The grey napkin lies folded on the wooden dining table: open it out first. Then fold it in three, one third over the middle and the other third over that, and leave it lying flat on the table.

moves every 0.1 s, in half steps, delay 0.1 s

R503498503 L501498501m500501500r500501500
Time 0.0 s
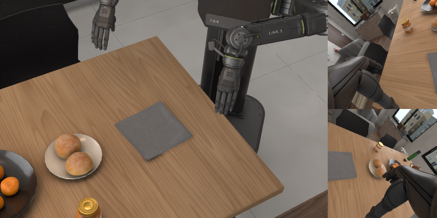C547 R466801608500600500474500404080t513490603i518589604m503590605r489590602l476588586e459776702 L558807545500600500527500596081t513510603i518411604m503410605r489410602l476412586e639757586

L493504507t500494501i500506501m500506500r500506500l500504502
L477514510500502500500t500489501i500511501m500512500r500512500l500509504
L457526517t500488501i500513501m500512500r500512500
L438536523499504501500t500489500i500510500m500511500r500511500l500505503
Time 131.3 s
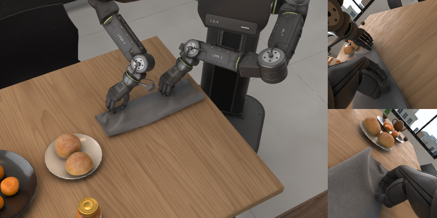C547 R476866585498600499413498451017t513529603i517559605m503557604r489555602l476557592e459789654 L520866610498600499588502547013t513472603i518448605m504446605r489450602l477449591e604804582

R501498501t500498501i500501500 Lt500502501i500499501m500500501
R501490501t499492502i500506501m500506501r500506501l500505501 L503490500t500508502i500493502m500493501r500492501l499493502
R501480499t499478503i500516502m500517502r500517502l499516500 L506480500t500521503i500480503m500484502r500481503l496479501
R503468492t500469500i500523500m500525500r500523501l498524497 L512468495t500530501i500471501m500474501r500470501l499470497
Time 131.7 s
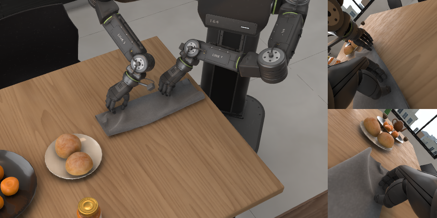C547 R476865585498600499413498451026t513523605i518563606m503561606r489558603l477560592e459789654 L520865610498600499588502547022t513478605i518444606m504443606r489448603l476446593e604804582

R507458481t500475499i500519499m500520500r500523499l499520496 L519460488500498500500t500525499i500476498m500475499r500471498l501475495
R513456464m500512498r500516498l501513496 L533458476l501486495
R520460447r500508498e519476459 L544462466500498500500l502494497
R525466435e530474441 L558470457500496500500i500496499l501498499e565472480
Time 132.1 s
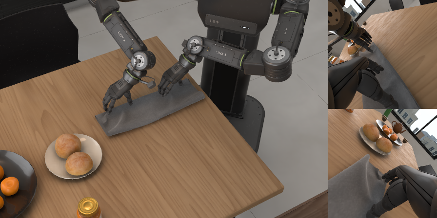C547 R476859581498600499413498451077t512494605i518585606m503584606r489584603l476583588e459787653 L523859608498600499588502547075t513506605i518419607m503416606r489416602l476417589e607801581

R527476428e539468430 L562480453m500499500e572476479
R525486429e542474430 L561488454500496500500e570482483
R524494436 L553496461e564492488
R517502450499500501500 L543504470499500501500e550496493
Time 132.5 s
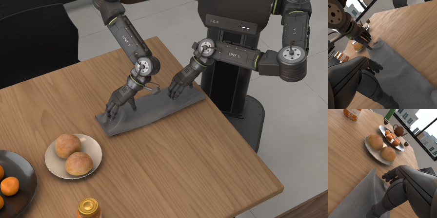C547 R481856568498600500413498451078t512494605i518585605m503585605r489586602l477584588e466782641 L533856600498600499587502549079t513507604i518415606m503415605r489415602l476415588e620797577

R513508464 L533508476e537504496
R510506478 L522508486e527504497
hold
hold
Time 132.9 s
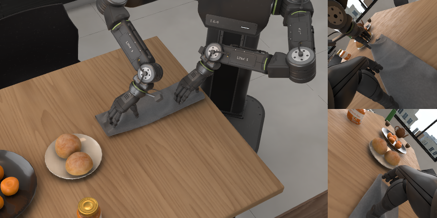C547 R482857564497600499413497451078t512494605i518585605m503585605r489586602l477584588e469782637 L537857597497600498587503549079t513507604i518415606m503415605r489415602l476415588e625797577

hold
hold
R497510500500506500500 L504508502
R494520500499510499500 L508518503501500499500
R493530501500512497500 L508528503
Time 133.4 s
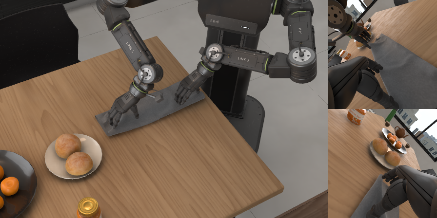C547 R482857563497600499413497451078t512494605i518585605m503585605r489586602l477584588e469783636 L537858596497600498587503549079t513507604i518415606m503415605r489415602l476415588e626797577

R494534500500510497500 L508532503
R496532501500506500500 L505532503
R500528500 L503528503
R501520501 L501522501
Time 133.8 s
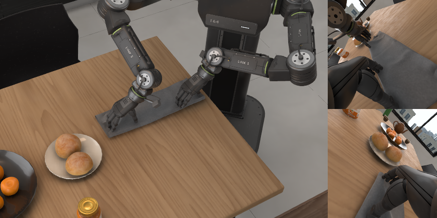C547 R481863563499600499410499456078t512494605i518585605m503585605r489586602l477584588e470786635 L538862597498600499587502549079t513507604i518415606m503415605r489415602l476415588e626800577

R501516501 L501516501
R501508501500500500500
hold
R503494503 L501496501
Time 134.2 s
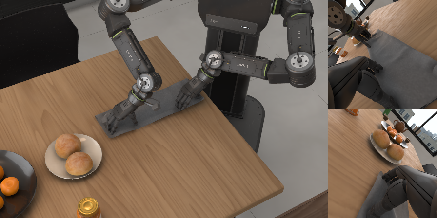C547 R481865563498600499410498457079t512494605i518585606m503585605r489586602l477584588e470788634 L538865597498600499587502549079t513507604i518415606m503415605r489415602l476415588e626803577

R501486501 L501488501
R501474501t500499500 L501474501e499480499
R501462501 L501462501500500500500e500470497
R504456502 L503456503e499468499
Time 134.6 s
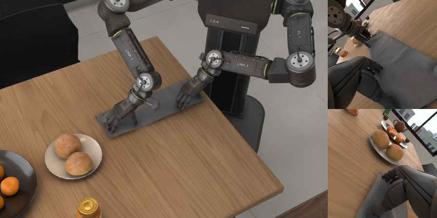C547 R481863563499600499410498457079t512493604i518585606m503585605r489586602l477584588e470786635 L538863597498600499587502549079t513507604i518415606m503415605r489415602l476415588e626800577

R503460503 L503460503e503468497
R503472500t500501500 L503472500e500482500
Le500488500
hold
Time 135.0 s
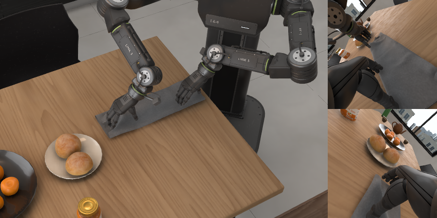C547 R481858563498600499410498457080t512493604i518585605m503585605r489586602l477584588e470784636 L538858597498600499587502549079t513507604i518415606m503415605r489415602l476415588e626797576

R501496501
hold
hold
R495496507500506500500t500504500i500497500m500494500r500494500l500495502e504490496 L495496515
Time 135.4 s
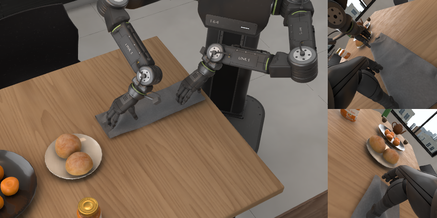C547 R481858563498600499410498457079t512494604i518585606m503585605r489586602l477584588e469784636 L538857597498600499587502549079t513507604i518415606m503415605r489415602l476415588e626796576

R489494512500512500500t500509500i500491500m500488500r500488500l500490504e504482499 L487494530
R481492517500518500500t500511500i500490500m500487501r500488500l500489503e506478498 L479494546
R476494521500522500500t500511499i500491499m500489500r500490500l500495501e503484500 L473494554
R470496524500526500500t500504500i500492500m500495500l500498499e500490503 L468498563
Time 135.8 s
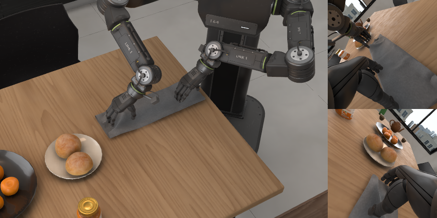C547 R479857564499600499408498461060t512503605i517577606m503575605r489575602l477573592e470782636 L537857600498600499587502549079t513507604i518415606m503415605r489415602l476415588e623796577

R467500526500528500500t500504500i500496500m500497500l499501499e501490501 L466502567
R467506526501530501500i500499500m500499500l499502498e503490500 L467508565
R470512524501528501500t501508500i500498500m500498500r500499500e506492495 L470514559
R478524520501526501500t500501500i500499500m500499500 L477524547
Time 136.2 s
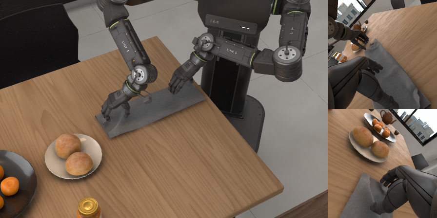C547 R474857568499600499403499475048t512509605i517570606m503569605r489570602l477569593e470780637 L531857610499600499587502549079t513507604i518415606m503415605r489415602l476415588e613798579

R485532513500520500500t500506500i500496500m500498500 L484532536
R492536509t500498500i500499500m500501500 L490536522
R497534505500506500500m500501500 L495534512
R500524503i500501500 L500528506
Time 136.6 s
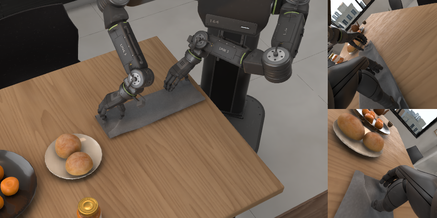C547 R471862571499600500401499487041t513513605i517567606m503568605r489569602l477571591e470781635 L528862616499600499587502549079t513507604i518415606m503415605r489415602l476415588e606802581

R503518503 L503520503
hold
hold
Rt500499500 L501502501
